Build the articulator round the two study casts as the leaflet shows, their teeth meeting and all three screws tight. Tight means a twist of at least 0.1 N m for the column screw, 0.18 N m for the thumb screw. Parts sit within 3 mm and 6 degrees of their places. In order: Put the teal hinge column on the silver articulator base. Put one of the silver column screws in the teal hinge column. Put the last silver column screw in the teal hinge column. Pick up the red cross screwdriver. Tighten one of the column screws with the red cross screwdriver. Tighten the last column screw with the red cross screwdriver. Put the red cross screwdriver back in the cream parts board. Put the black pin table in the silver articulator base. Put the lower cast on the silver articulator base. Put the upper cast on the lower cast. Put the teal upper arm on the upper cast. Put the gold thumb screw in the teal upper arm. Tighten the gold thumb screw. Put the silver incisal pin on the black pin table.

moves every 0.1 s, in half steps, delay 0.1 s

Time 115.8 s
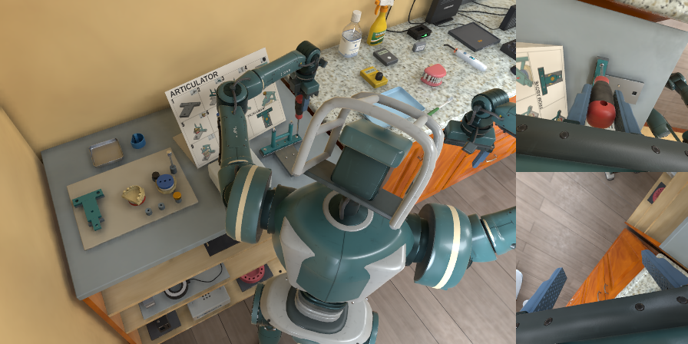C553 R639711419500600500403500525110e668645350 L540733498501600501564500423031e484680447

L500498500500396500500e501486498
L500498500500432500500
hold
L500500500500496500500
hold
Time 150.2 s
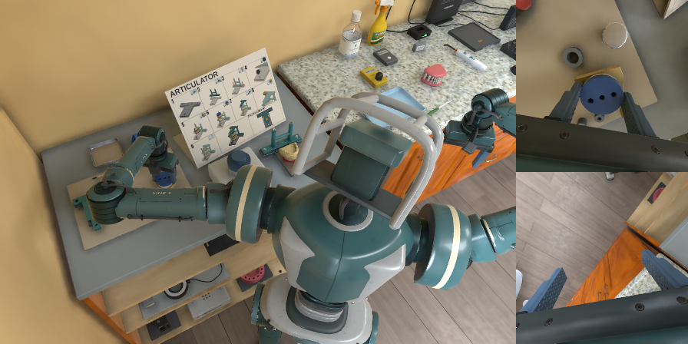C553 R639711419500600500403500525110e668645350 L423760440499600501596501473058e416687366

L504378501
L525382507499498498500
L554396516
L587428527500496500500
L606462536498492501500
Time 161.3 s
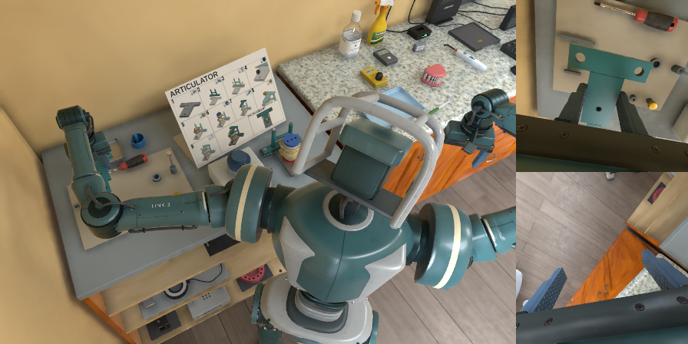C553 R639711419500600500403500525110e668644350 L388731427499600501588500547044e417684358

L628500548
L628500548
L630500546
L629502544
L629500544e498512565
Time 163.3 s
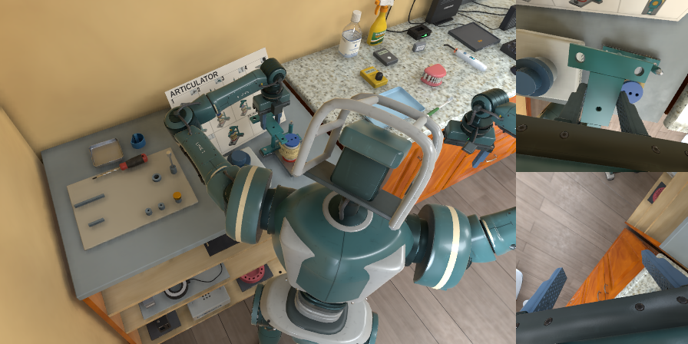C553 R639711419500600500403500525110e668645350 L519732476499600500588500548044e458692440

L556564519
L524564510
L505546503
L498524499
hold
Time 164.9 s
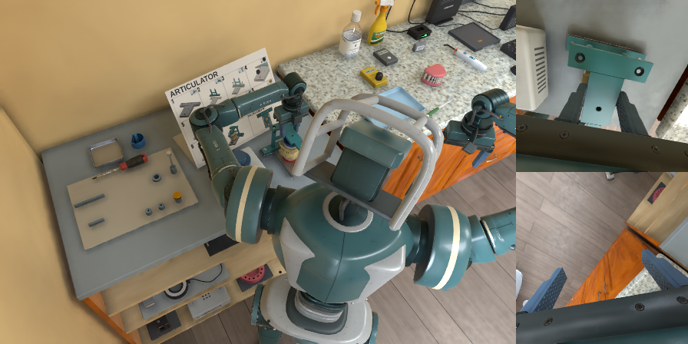C553 R640711419500600500403500525110e668645350 L529750480500600501588500547044e465700442

L499510502
L499512502
L499510502
hold
hold
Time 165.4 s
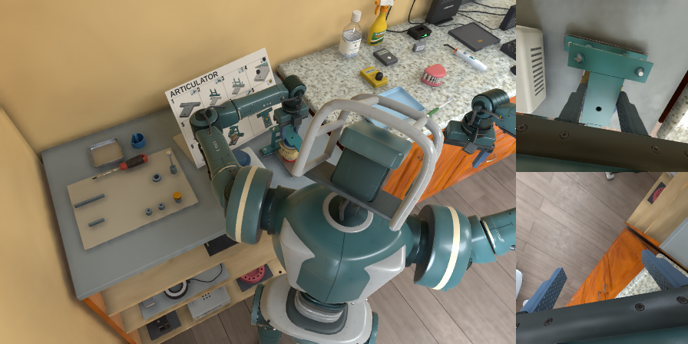C553 R639711419500600500403500525110e668645350 L530752480500600501588500547044e465700442

L501500502
hold
hold
hold
L500500500
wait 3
L500500500500500500514
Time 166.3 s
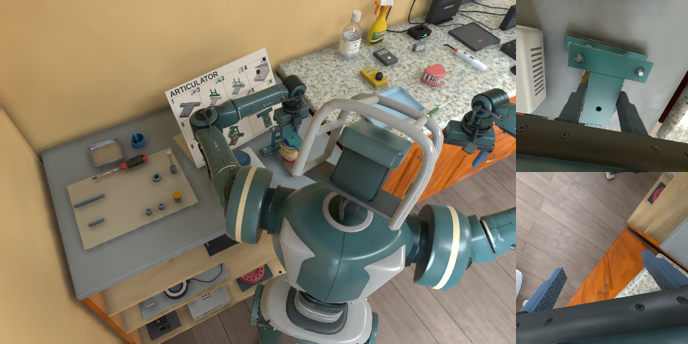C553 R639711419500600500403500525110e668645350 L530752480500600501588500547044e465700442

hold
hold
hold
hold
L501490502
L499476502
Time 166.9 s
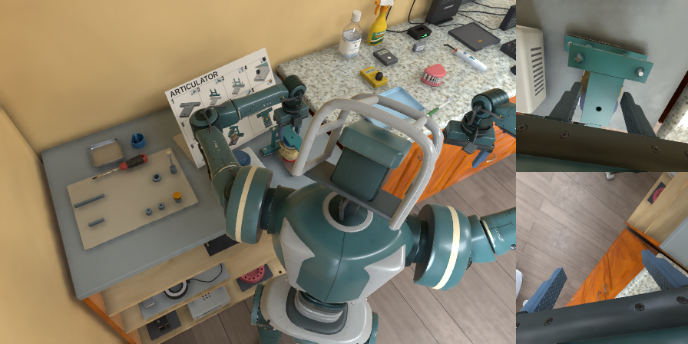C553 R639711419500600500403500525110e668645350 L529751480500600501588500547058e465700442

L491448498500498500500
L478422490500496500500
L449422473500490500500
L412446455500480500500
L388474443498474501500
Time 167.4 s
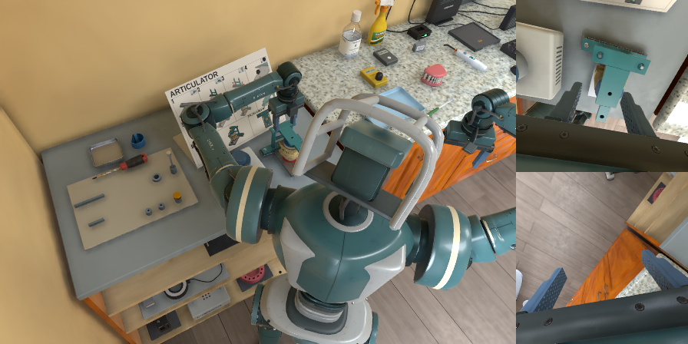C553 R640711419500600500403500525110e668645350 L519735475500600502584499554058e455694438

L378492437498472501500
L376502438498470501500
L374504439498470501500
L376504438498472501500
L376500438498472501500
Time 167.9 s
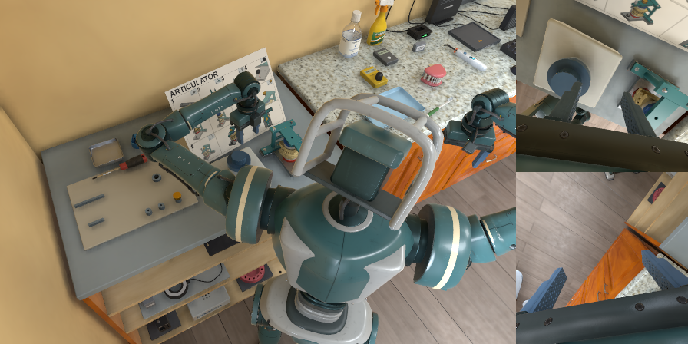C553 R640711419500600500403500525110e668645350 L491734460500600501570499572058e433693419

L379500435498470501500
L383498434498470501500
L384498431498472501500
L382498432500472500500e475478362
L381504432500472500500e488486364
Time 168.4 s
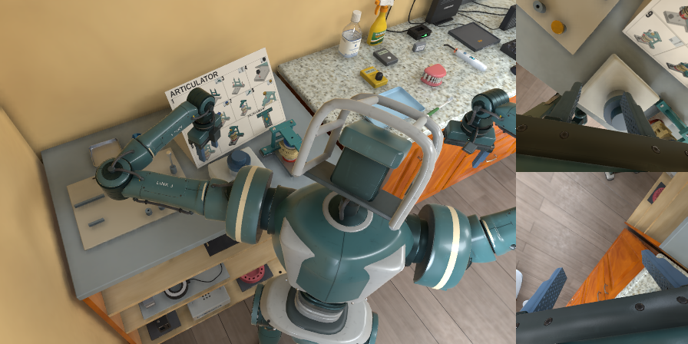C553 R639711419500600500403500525110e668646350 L457734441500600501546500589058e416686378

L381514434500470500500
L399544446498474501500
L424580461498484501500
L455604480498492501500e504498478
L479610493e499504502
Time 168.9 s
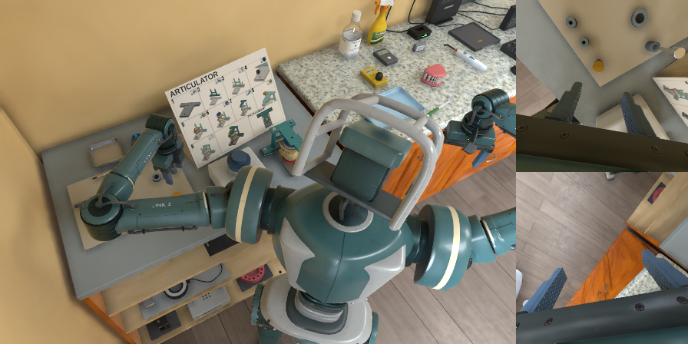C553 R640711419500600500403500525110e668645350 L434749428500600500529500596058e418683356

L496594499501500502500
L502566499
L502536499
L500516500
hold
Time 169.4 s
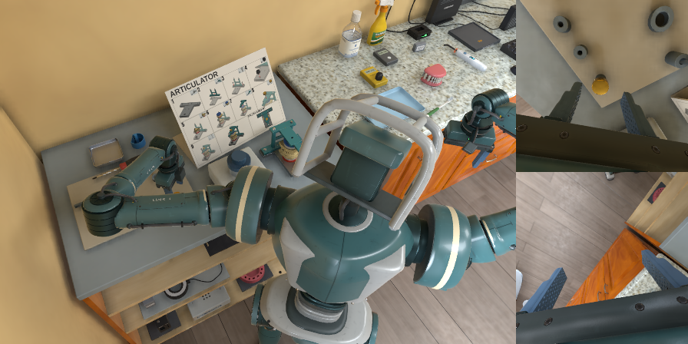C553 R639711419500600500403500525110e668646350 L434764428499600500529500596058e417684359

hold
L500502500500500500481
L501514498
L501528496
L501534496
L501532498
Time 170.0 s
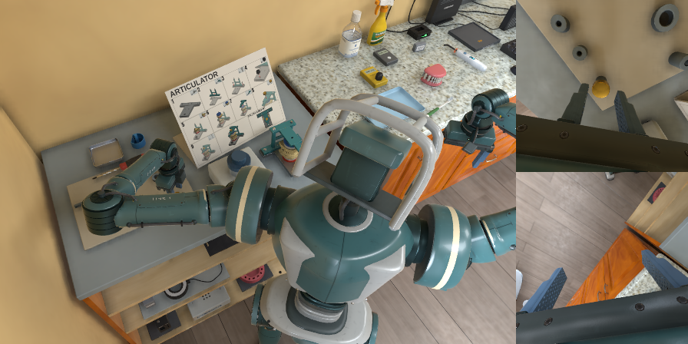C553 R639711419500600500403500525110e668646350 L434768427499600500529500596039e417684361

L502520499
hold
hold
hold
L500498500500500500462
hold
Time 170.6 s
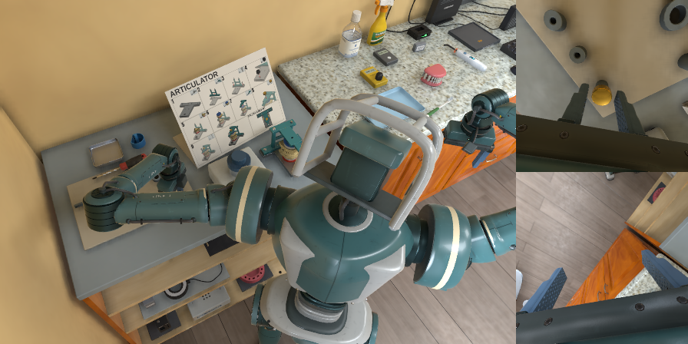C553 R639711419500600500403500525110e668646350 L434772427499600500529500596039e417684362

L500500500
hold
hold
hold
L500492500
L500474500
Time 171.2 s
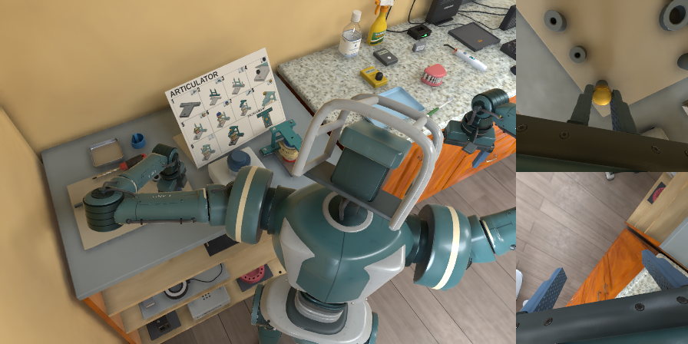C553 R640711419500600500403500525110e668646350 L434771427499600500529500596026e417684362

L500448500e502504472
L502418499
L504394499
L504380501
L517380508e499502498
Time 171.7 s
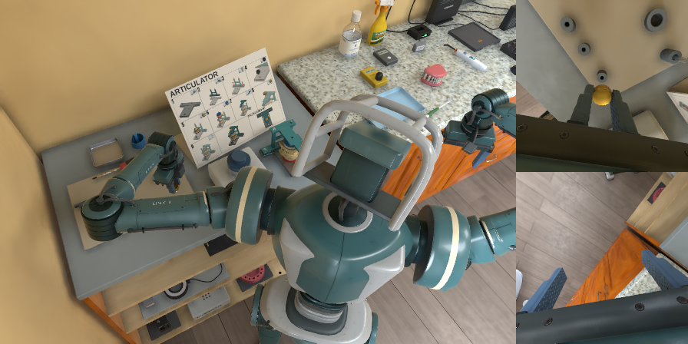C553 R639711419500600500403500525110e668646350 L434752427499600500529500596026e418683355

L540388517e494512529
L570412532
L594448544
L611478553
L619494557
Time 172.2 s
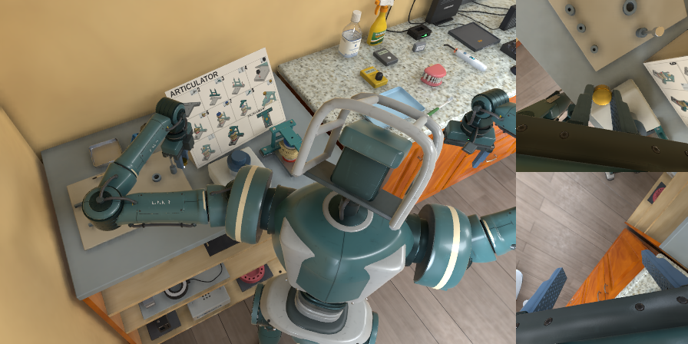C553 R639711419500600500403500525110e668645350 L450730434499600500529500596026e416685372

L620500557
L619502553
L620500555
L619498557
L619498559
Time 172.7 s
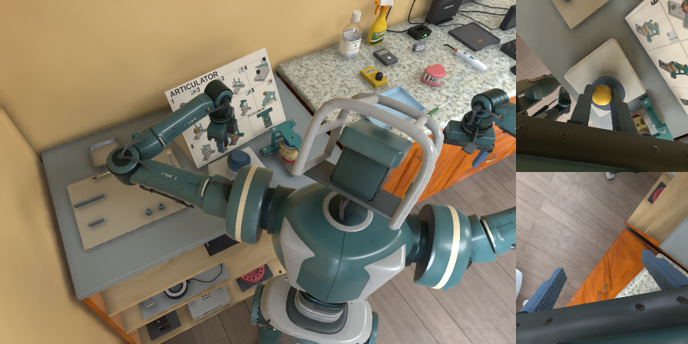C553 R639711419500600500403500525110e668645350 L481730450499600499529501596026e426691408

L617498558
L616500556e587506598
L616500556
L616502556
L616508556e600488567
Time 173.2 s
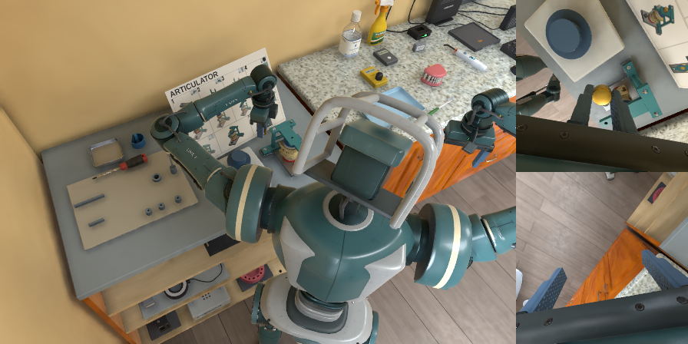C553 R639711419500600500403500525110e668645350 L511729465499600499529501596026e450694435

L600524550e585484548
L574544539e563504530
L545554525
L518548513
L504534505
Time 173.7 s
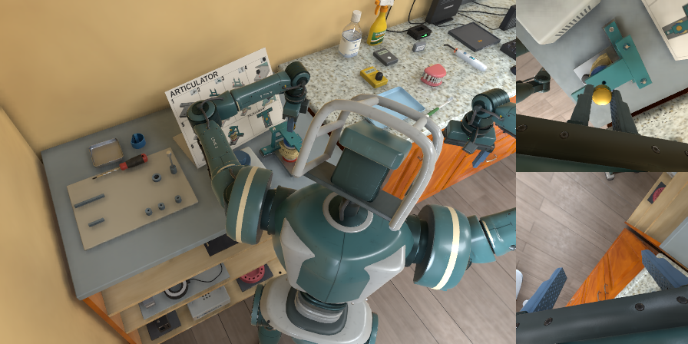C553 R640711419500600500403500525110e668646350 L531739475499600499529501596026e465695443

hold
hold
hold
L500500500
L502504499
L505508496
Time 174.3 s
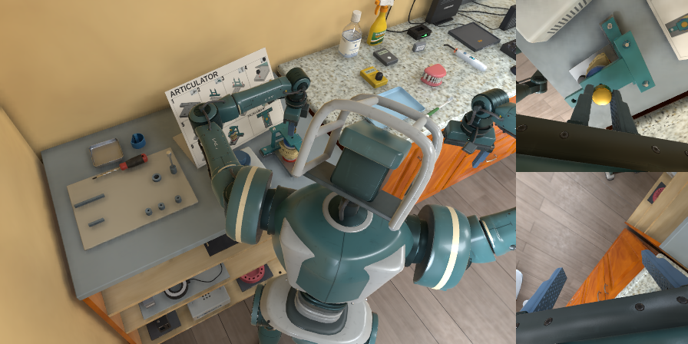C553 R639711419500600500403500525110e668646350 L531742475499600500529500596026e465696442

L503510497
L502510499
L500510500
L500512500
L500512500
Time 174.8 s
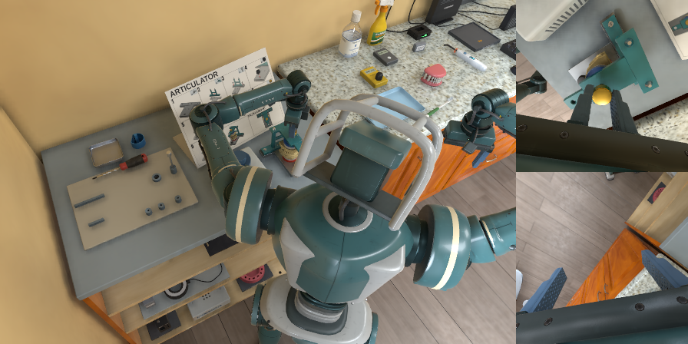C553 R639711419500600500403500525110e668646350 L532744475499600500529500596026e465697442

L500512500
L500510500
L500508500
hold
hold
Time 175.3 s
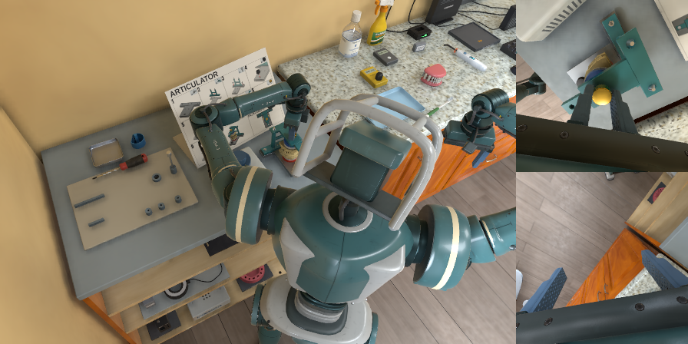C553 R639711419500600500403500525110e668646350 L532747475499600500529500596026e465698442

L500500500500546500500
L500500500500594500500
L500500500500618500500
L500500500500618500500
L500500500500618500500
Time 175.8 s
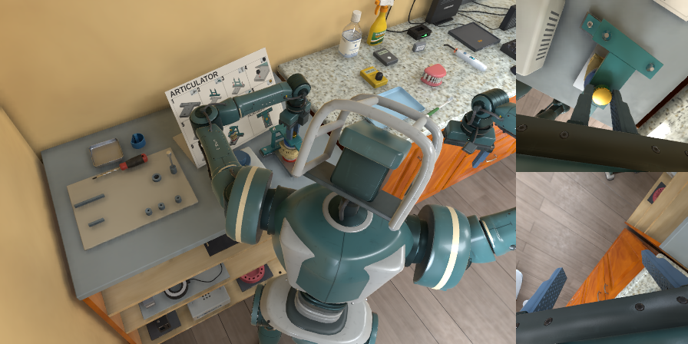C553 R639711419500600500403500525110e668646350 L532747475499600500574500567026e465698442

L500500500500618500500
L500500500500618500500
L500500500500620500500
L500500500500620500500e500492500
L500500500500620500500
